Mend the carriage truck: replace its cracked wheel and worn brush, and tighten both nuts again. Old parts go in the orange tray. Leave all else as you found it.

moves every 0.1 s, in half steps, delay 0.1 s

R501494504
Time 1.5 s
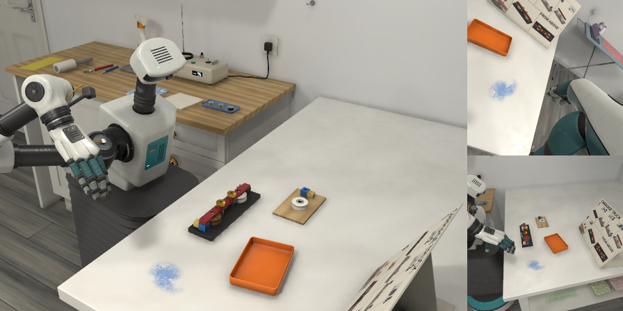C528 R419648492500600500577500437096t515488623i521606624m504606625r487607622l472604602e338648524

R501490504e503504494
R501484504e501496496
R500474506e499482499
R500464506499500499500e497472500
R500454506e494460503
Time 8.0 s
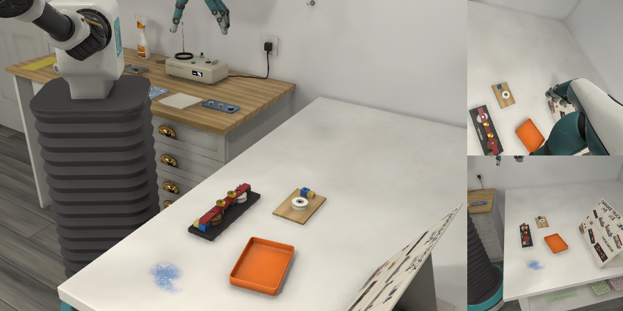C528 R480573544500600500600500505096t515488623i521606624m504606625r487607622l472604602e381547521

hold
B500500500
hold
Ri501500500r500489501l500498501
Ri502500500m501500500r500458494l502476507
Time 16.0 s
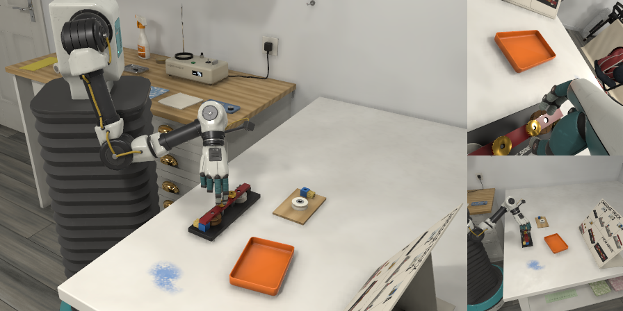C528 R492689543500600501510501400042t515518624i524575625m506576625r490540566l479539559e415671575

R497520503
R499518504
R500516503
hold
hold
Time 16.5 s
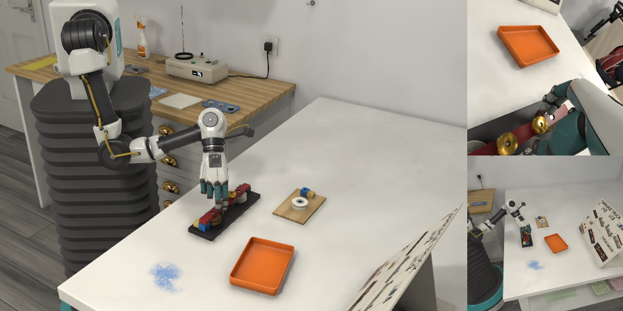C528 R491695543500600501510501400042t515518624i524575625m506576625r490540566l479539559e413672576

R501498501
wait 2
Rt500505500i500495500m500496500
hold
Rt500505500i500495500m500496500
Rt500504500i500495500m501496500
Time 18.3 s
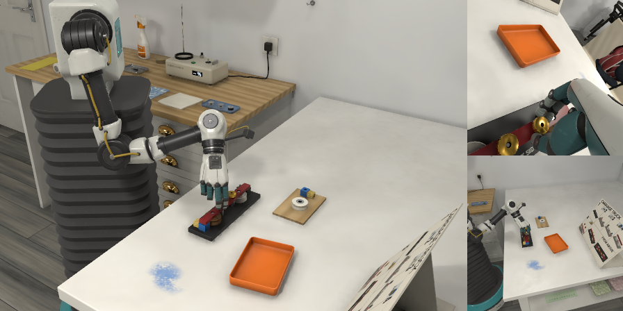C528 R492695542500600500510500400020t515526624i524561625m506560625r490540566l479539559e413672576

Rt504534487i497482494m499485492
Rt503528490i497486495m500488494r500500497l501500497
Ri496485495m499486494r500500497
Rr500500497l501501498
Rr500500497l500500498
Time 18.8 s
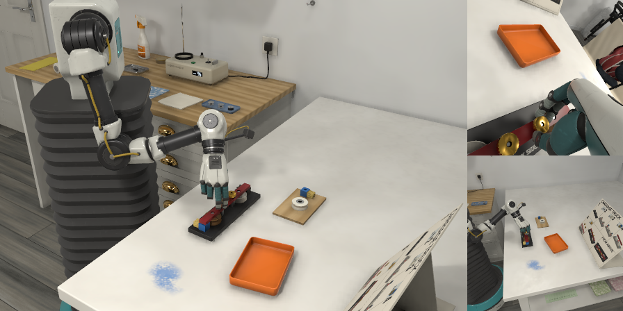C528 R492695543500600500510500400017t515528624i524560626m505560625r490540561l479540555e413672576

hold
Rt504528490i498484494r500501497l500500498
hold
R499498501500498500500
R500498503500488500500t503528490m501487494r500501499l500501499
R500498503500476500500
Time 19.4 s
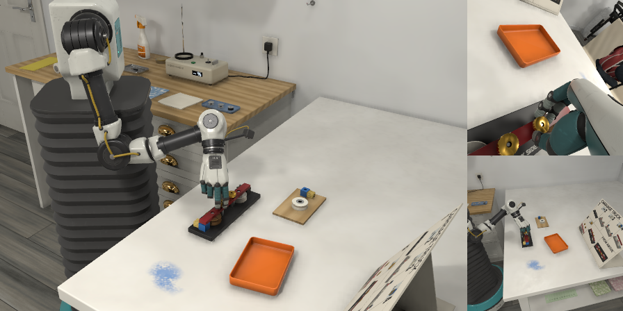C528 R492695543500600500511500401016t515528624i525559625m505559625r490541557l479540552e413672576

R500498503500468500500
R500498503500466500500m499487494r499501499l500501499
R500498503500468500500
R500498503500468500500
R500498503500468500500r500501499
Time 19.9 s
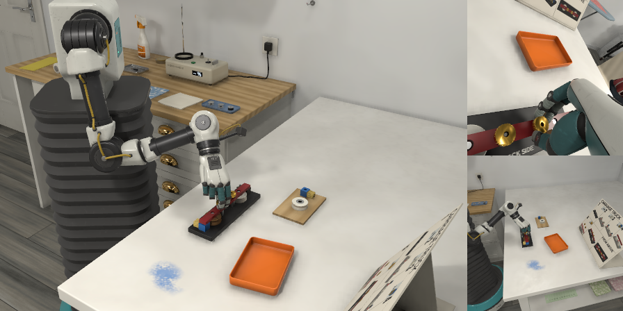C528 R492695543500600500535500406017t515528624i525559625m507559625r490542556l478542551e406672571

R500498503500468500500t503530488i495484493m498487493
R500498503500468500500t503528490
R499498504500468500500t503530489i496483493
R497498503500466500500t503533486i497481492m500486493
R497498503500466500500t503537483i496478490m500484492
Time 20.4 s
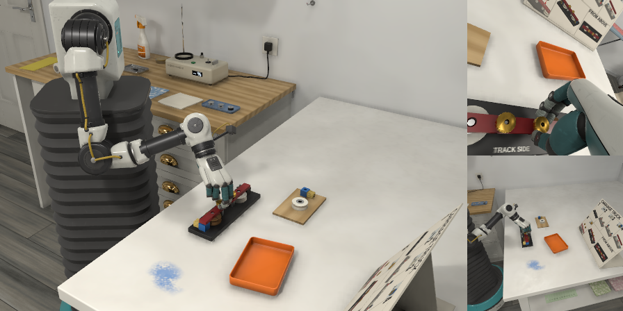C528 R492695543500600500559500419016t516528624i524559626m505559625r490543556l478542551e400671564

R497498503500468500500t503538482m500483491
R499498501500468500500i494478489m501483491
R499496499500468500500t502536483m503483491
R499496499500470500500i491481491m504482490
R499496499500480500500
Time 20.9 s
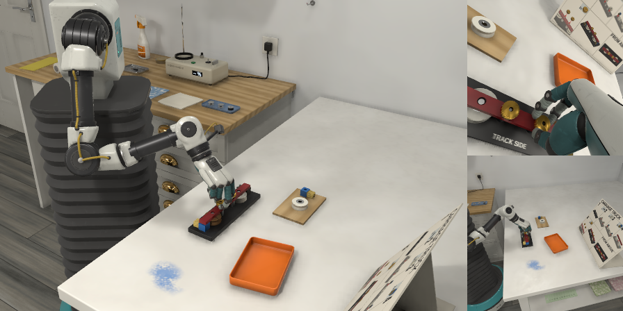C528 R492695543500600501579501438011t517531623i530554624m501559624r490543556l478542551e394667555

Rm504480490
hold
Rt499534484i490481490m503479489
hold
R500498497500492500500t498530487i491482491m502483491
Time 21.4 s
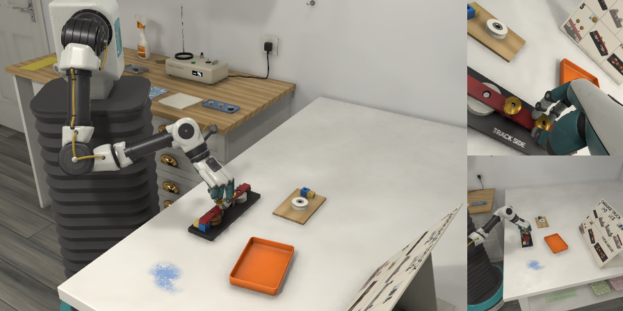C528 R492695543500600501583500444012t517531623i529556625m505561626r490543556l478542551e393666553

R500498497500478500500t499529487i492482491m499485492
R497498497499466501500t501529488i495482492m499485493
R494498494499462501500t500528489i497484493m499484492
R494498494500462500500
R494498494499462501500t500526490i496486494m498485493
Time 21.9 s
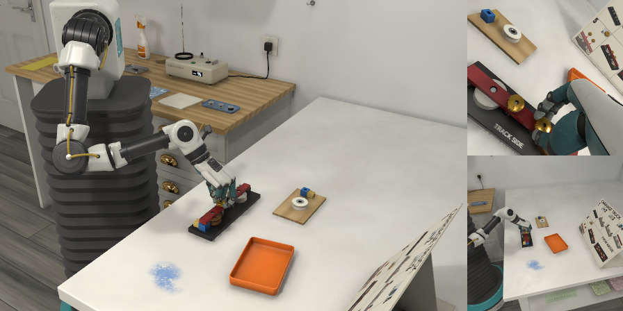C528 R492695544500600501593500463015t516529624i523557625m508562626r490543556l478542551e390659542

R494498494497460500500t499526490
R496498493497460500500t498525491
R496498493499460501500
R496498493499462501500
R497498492499462501500t496524491
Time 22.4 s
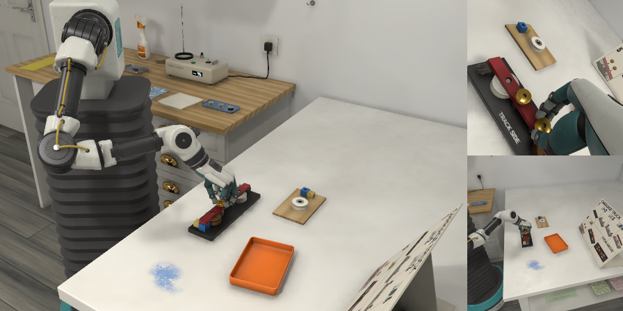C528 R492695544500600501600500496015t517529624i523558625m506562626r490543556l478542551e388647528

R497498492499460501500
R497496492499460501500
R497496492497460500500
R499498493497460500500t495524491i498485493
R500496492497460500500
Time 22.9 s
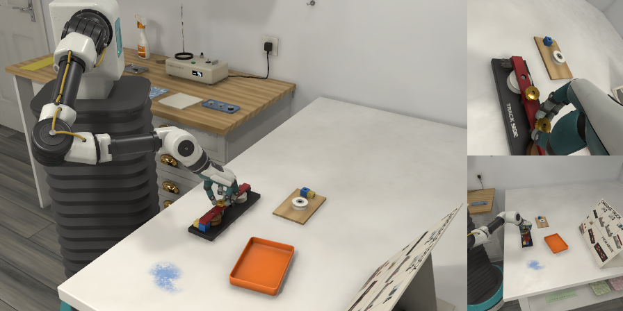C528 R492695544500600501596500529016t517529624i523558625m506562626r490543556l478542551e391635519

R500496492499460501500
R500498492499460501500i498486494
R501498490497460500500
R503498491497460500500
R503496491497460500500
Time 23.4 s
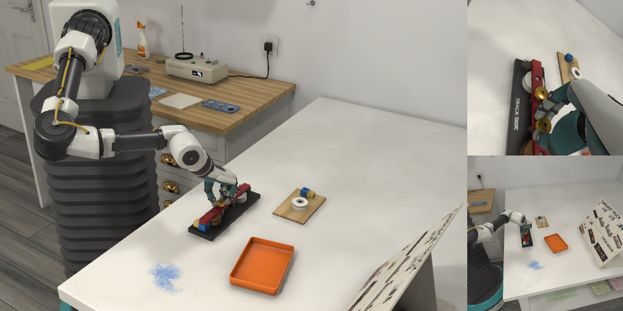C528 R491695544500600501581500558015t514530623i525556624m506563626r490543556l478542551e396630516

R503498491499460501500
R503498491500460500500
R504498493500460500500t499523492m499482492
R504496493497460500500
R506496494497460500500
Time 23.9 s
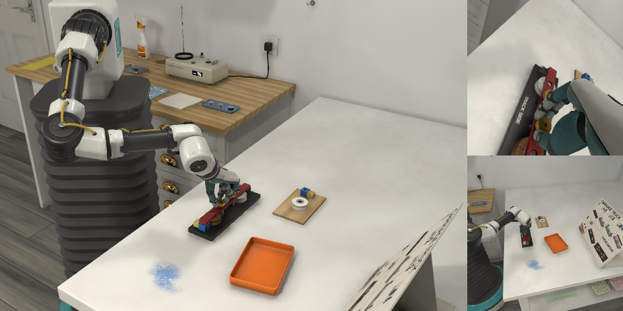C528 R491695544500600501558499582015t514530623i525556624m506563626r490543556l478542551e401634519

R506496494497460500500
R506496494497460500500
R506496494499460499500
R507496496500460500500
R507496496500460500500
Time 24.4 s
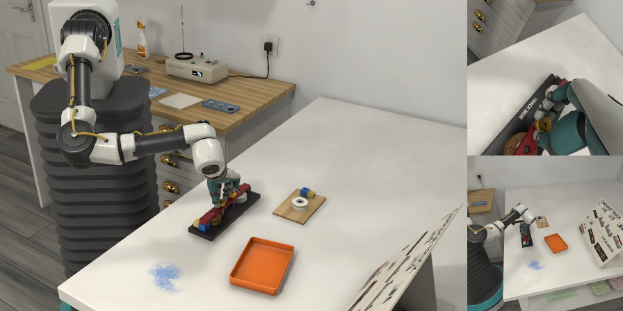C528 R491695544500600501528499596015t514530624i525556624m506563626r490543556l478542551e409641524

R508496497497460500500
R508496497497460500500
R510496499497460500500
R510496499497468500500
hold
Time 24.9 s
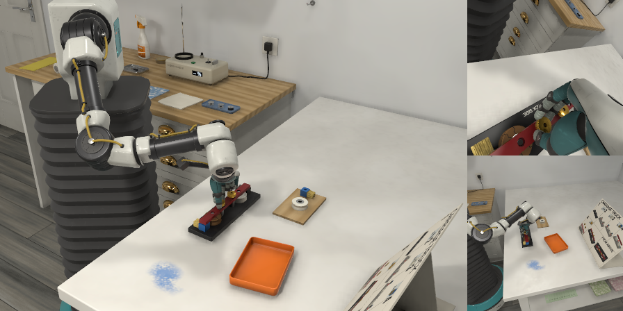C528 R490695543500600501495499600015t514529624i525556624m506563626r490543556l478542551e419647532

hold
R508496500500500500500t500523492
hold
hold
Rt500518494i497490496m500487494
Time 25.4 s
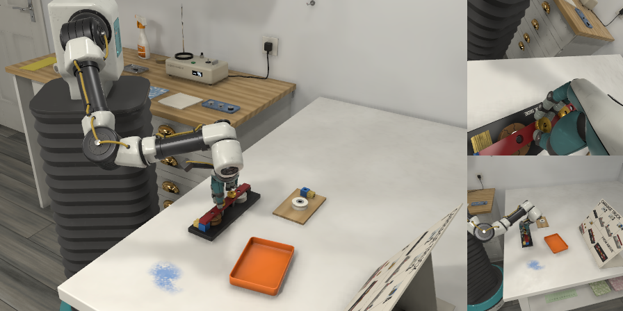C528 R491695543499600501490499599015t514529624i525556624m506562626r490543556l478542551e420647532

Rt500506499i499497499m500495499
Rt500499500i500501500m500501500
Rt499497500i500503500m499503500
Rt499495499i500504499m499505499
Rt499489500i501514500m500511499r500498504l500499504
Rt500493500i500515499m501508499r500499503l500499503
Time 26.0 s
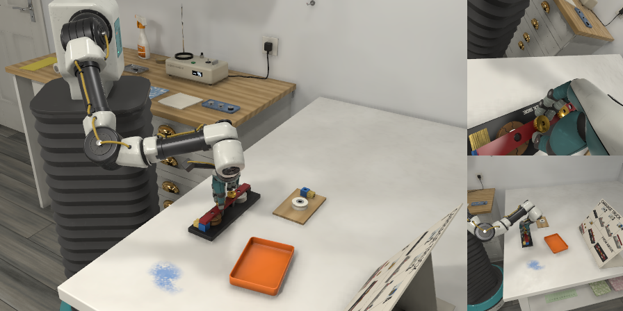C528 R492695543500600500490500599030t514523624i526565625m505570626r490542557l478541552e420647533

Rt501497501i497512500r500498506l501498506
Ri497503501r500499504l500499503
Ri499499501l500500503
R499496501500504500500i500497500r500500502l500500502
R499496501499524499500r500500502
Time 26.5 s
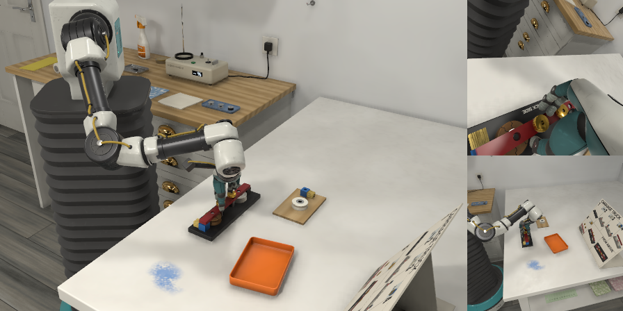C528 R492694543500600500491500600040t515520625i524574625m506574625r490540563l478540558e420647533

R499498501499548499500r500500502
R497498500500564500500r500500502l501500501
R499496501500568500500r500500502
R500496500500568500500
R501498504500568500500m499500501
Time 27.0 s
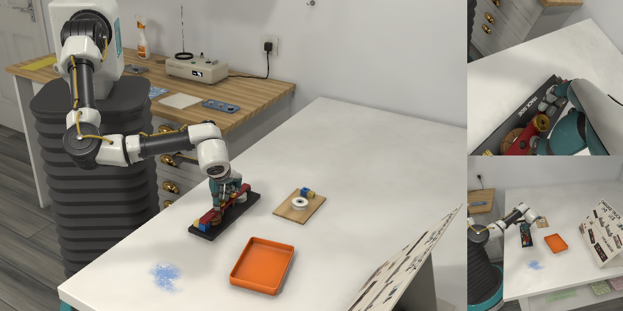C528 R491694543499600500538501593039t515520625i524573625m507574625r490540566l479539559e407639522

R500500503500568500500
R500500503499566499500
R499498501499566499500
R500498503500568497500
R499498504501568499500
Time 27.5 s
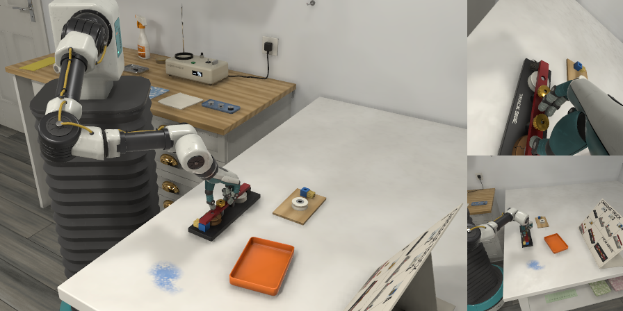C528 R491695543499600500581501558039t515520625i524573625m506574626r490540566l479540559e396630516

R500498506501568499500
R500498503500568500500
R500498503500568500500
R500498503500566500500
R503498503499568501500
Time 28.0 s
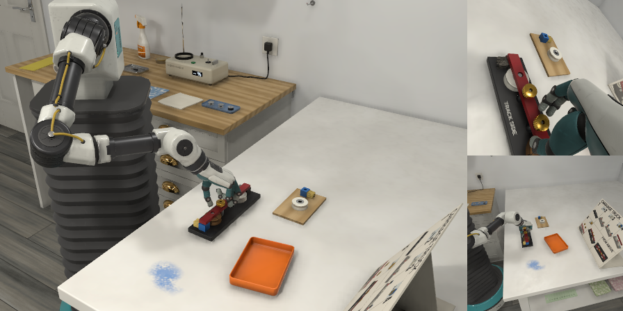C528 R491695543500600501600500506039t515520625i524573625m506574626r490540566l479540559e388642524

R501498501499568501500
R501498501499568501500
R501498501499568501500
R503498503499568501500
R503498503499568501500
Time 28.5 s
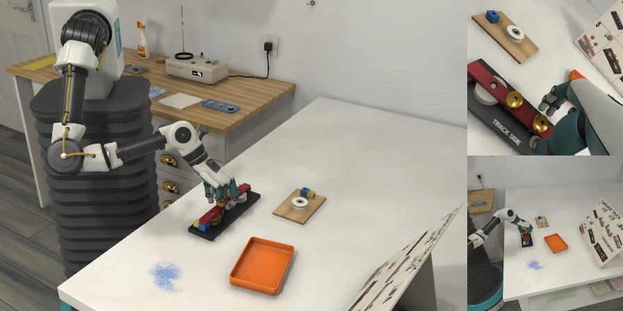C528 R491694543500600501588500452039t515520625i524573625m506574626r490540566l479540559e391663547

R501500504499568501500
R500500503499566501500
R500498503499566501500
R501498501499566501500
R501498501500568503500
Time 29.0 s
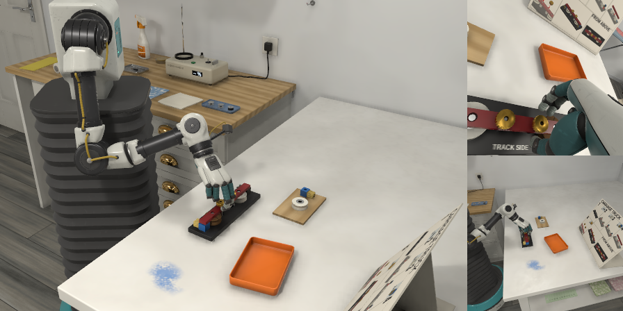C528 R491694543501600500549500413039t515520625i524573625m506574626r490540566l479540559e403672568

R501500501500566503500
R500498503499562501500
R500498503499542501500
hold
hold
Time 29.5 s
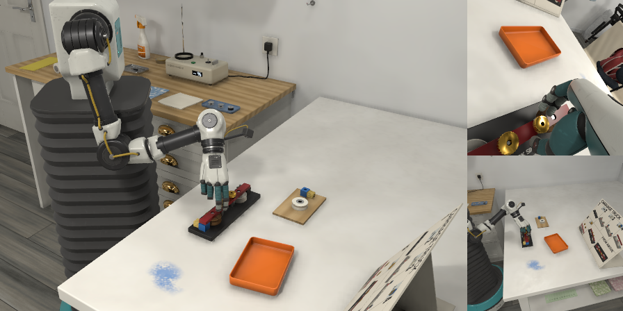C528 R492694543500600500510500400039t515520625i524573625m506574626r490540566l479540559e413672576

R499498501500500500500
hold
R500496503
Rt500505500i500496501m500494500
R500498503
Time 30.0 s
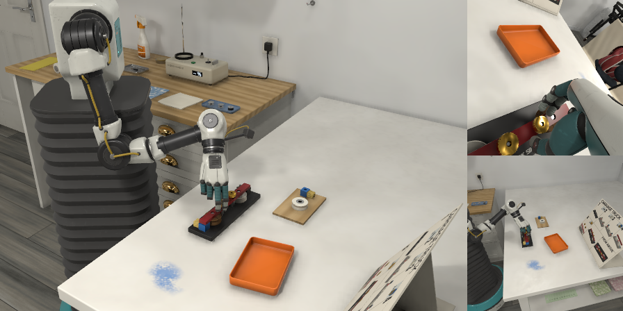C528 R492694543500600500510500400037t515521625i524572625m506572626r490540566l479540559e413672576

Rt500505500i500495500m501494499
Rt500505500i500493500m501494500
Rt500505500i500493500m500494500
Rt500505500i500494500m500495500
Rt500500499i500493500m500494500
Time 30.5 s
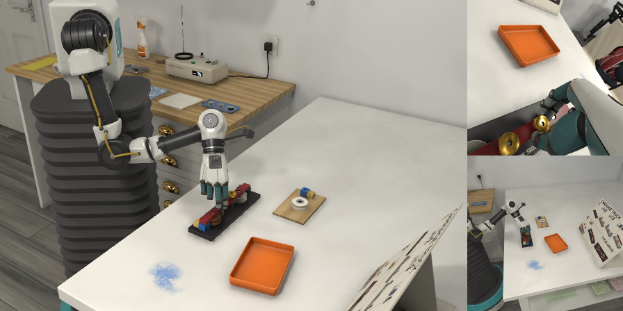C528 R492695543500600500510500400022t515527625i524563626m506563626r490540566l479540559e413672576

Rt500504499i500497499m500497499
Rt501513497i499494498m499494497r500500498l500500499
Rt501522493i498491496m499491495r500500497l500500497
R500498503500492500500t501521494r500500497
R500498503500476500500t501516495i498493497m500494497r500500497l501500498
R499496501500462500500t501515496m500493497r500500497l501501498
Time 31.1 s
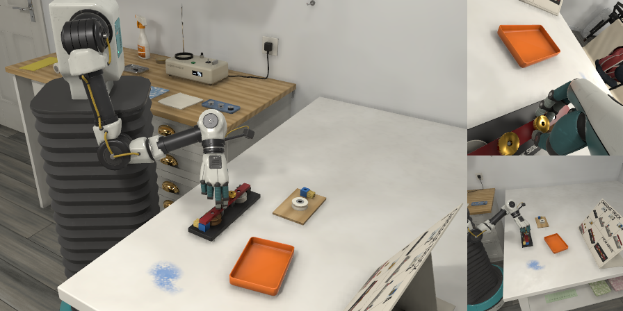C528 R492695543500600500513500401018t516529624i524561625m506562625r490540563l479540556e412672576

R499496501500456500500r500500497l500501498
R499496501500456500500t500515496i499492498r500500497l500500498
R500498503500458500500t500516495r500501497l500500498
R500498503500458500500l500501498
R500498500500458500500t500515496r500501498l500501498
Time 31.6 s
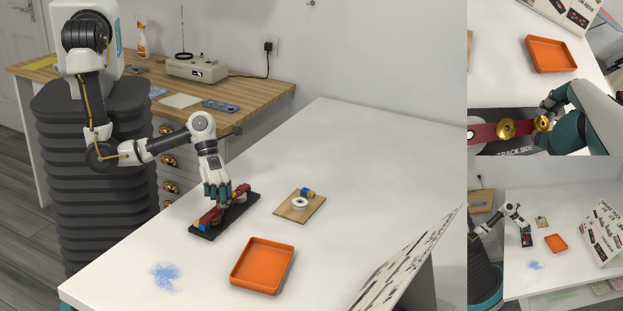C528 R492695543500600500546500411018t516529624i524562625m506562625r490541558l479540553e403672569

R500498500501456499500t500516495i498491497
R500496500501456499500t500517495m500492497r500501498l500501499
R499496501500456500500t501520494i498490497m500491497
R499496501500458500500t501522493i498489496m500491496r499501499
R499496501500458500500r499501499
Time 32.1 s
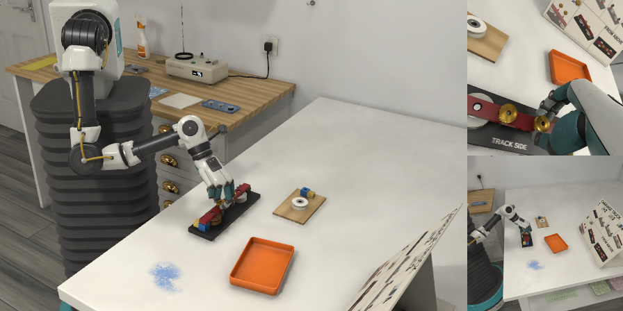C528 R492695543500600500575500434018t516529624i524562626m506561625r490542556l478542551e395668557

R499496501500458500500
R499496501500458500500r500501500
R499496501500458500500
R499496501500456500500
R499496501500456500500
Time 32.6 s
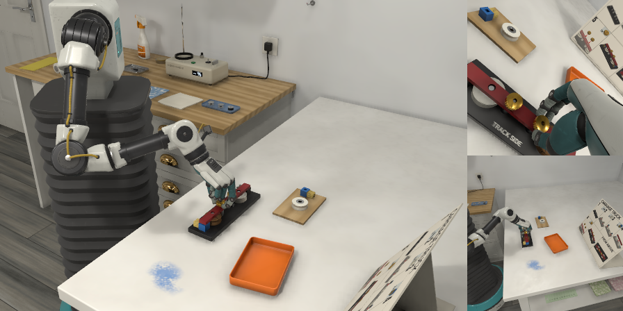C528 R492695543499600500593500464018t516529624i523562625m506562625r490543556l478542551e390659541

R500496500500458500500
R500496500501458499500
R500496500501458499500
R499496501500458500500
R499496501500458500500t500520493m499490496
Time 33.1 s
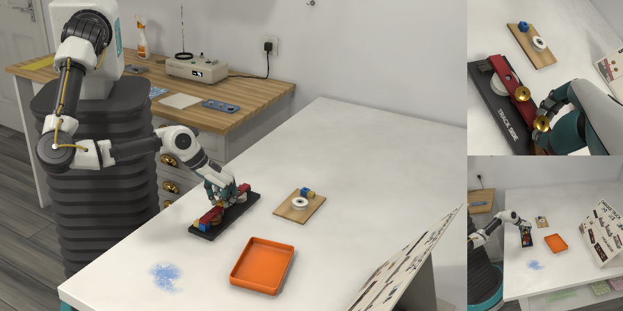C528 R492695543500600500600500499018t516529624i524562625m506562625r490543556l478542551e388645526

R500496500500458500500
R500496500500456500500
R500496500500456500500
R500496500500456500500
R500496500500458500500
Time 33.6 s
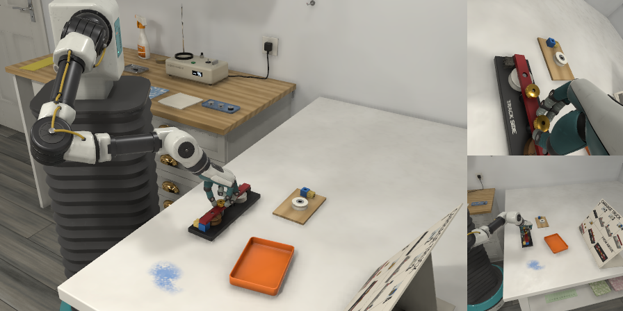C528 R491695543500600500594500534017t515530624i523563626m505562625r490543556l478542551e392632518

R500496500500458500500
R500496500500458500500
R500496500500456500500
R500496500500456500500
R500496500499458501500
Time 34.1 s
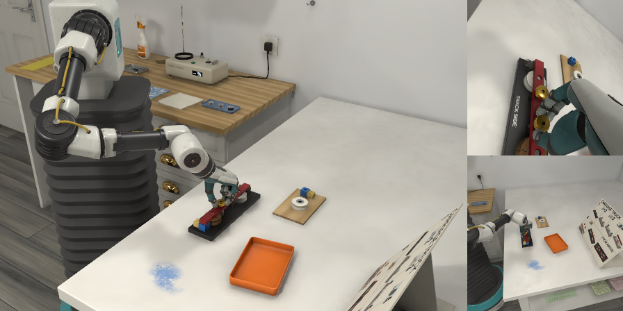C528 R491695543500600500576500565017t515530624i523563626m505562625r490543556l478542551e397630516

R500496500499458501500
R500496500499458501500
R500496500500456500500
R500496500500458500500
R500494500500458500500
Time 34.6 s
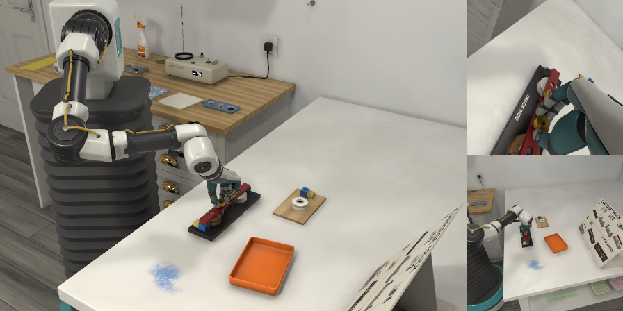C528 R491695543500600500549500587017t515530624i523563626m505562625r490543556l478542551e404637520

R501494501499458501500
R501494501499458501500t500519494i498487496m501489495
R501494501500458500500
R500492500500458500500
R500492500499458501500
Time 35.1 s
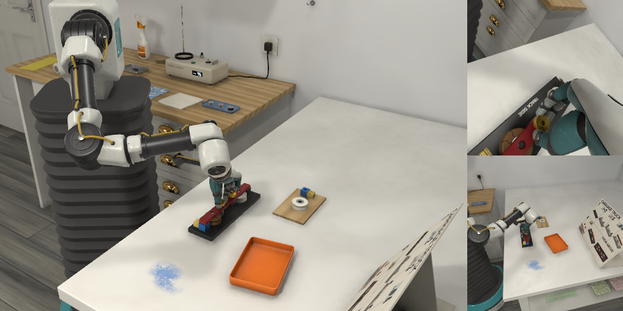C528 R492694543501600501516499599018t515530624i524562626m507562625r490543556l478542551e413644527

R500494500499458501500
R501494501499468501500
R500492500500482500500
R500492500
hold
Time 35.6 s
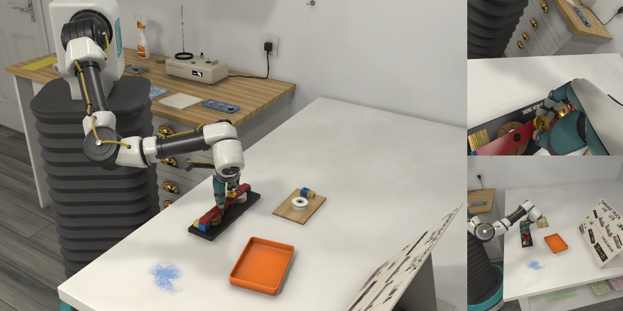C528 R492694543500600501490499599018t514530624i524562626m507562625r490543556l478542551e420647532

hold
Rt501510497i499494498m499494498
Rt500501500i500499500m500499500
Rt500498500i500502500m500502500
Rt500496500i500504500m501504500
Rt500490500i500511499m500511499r500499502l500499501
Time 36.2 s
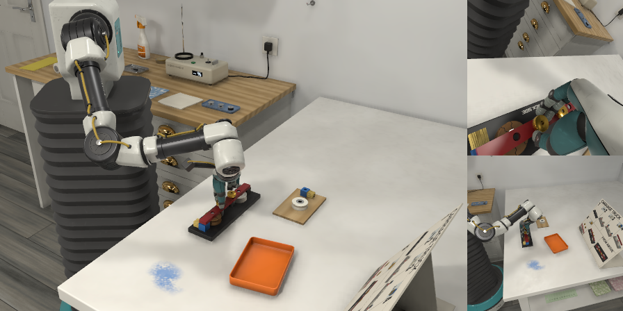C528 R492694543500600501490499599023t514527624i524565626m507565626r490543556l478542551e420647532

Rt500492500i499511499m500510499r500500504l501498505
Rt500496500i500506500m499506500r500499503l500499503
Ri500501500r500498506l501498503
Rt501500500i500499500m500499500l501498503
R499502501r500499505
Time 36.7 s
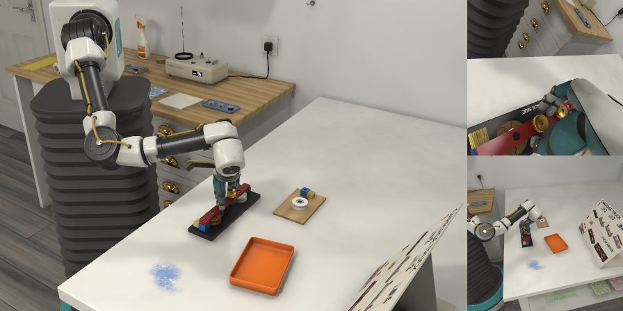C528 R492694543500600500490500600039t515520624i524574625m506574626r490540563l479539556e420647532

R499502501499516501500r500500502l500500502
R499502501499544501500r500500502
R499498501499566499500l500500501
R496496501499576499500l500500501
R497496503500578497500l500500501
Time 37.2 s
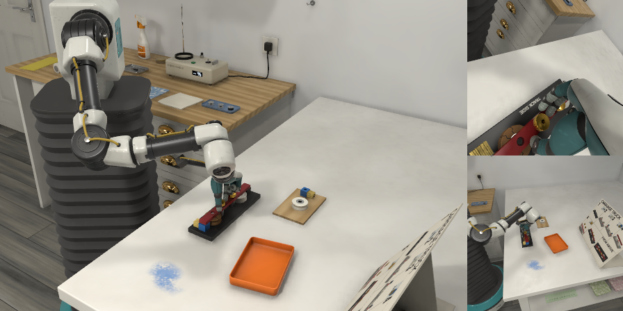C528 R492695543500600499526501596039t515520624i524574625m507573625r490540566l479539559e409641525

R500498503500580500500m499501500
R503498503500580500500
R503498503500580500500
R501498504500578497500
R500498506500578497500
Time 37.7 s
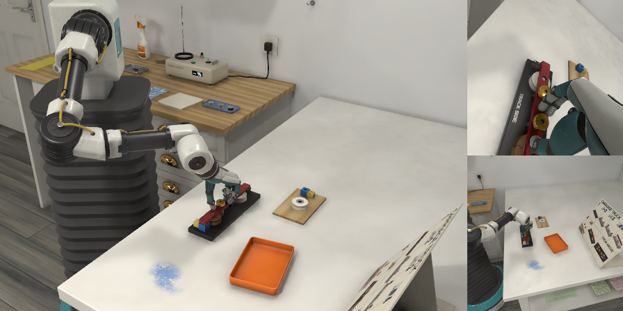C528 R492695543499600500580501560039t515520624i524574625m506574625r490540566l479539559e396631516

R500496506501578499500
R500496503500578500500
R500498500500578500500
R501498501499580499500
R501500501497580500500
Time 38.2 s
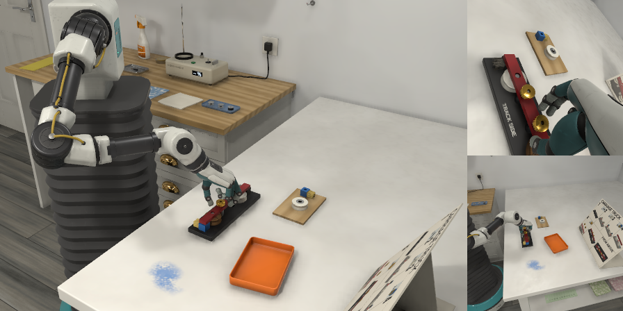C528 R491694543500600501600500500039t515520624i524574625m506574625r490540566l479539559e388645527

R501498501499580501500
R500500503499578501500
R500498503499580501500
R500500503499580501500
R500500503500580503500
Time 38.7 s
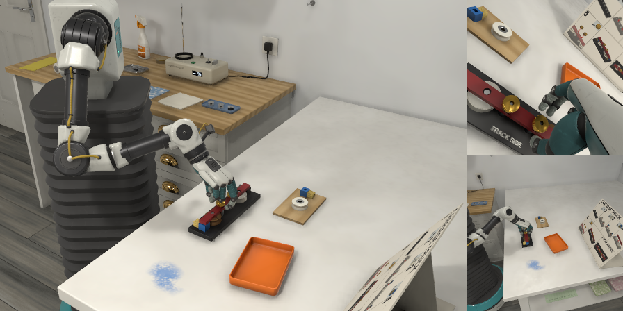C528 R492694543501600500579499439039t515520624i524574625m506574625r490540566l479539559e394667554

R500500503500580503500
R500500503500578503500
R500500503500578503500
R501500504500580503500
R501498504500564503500
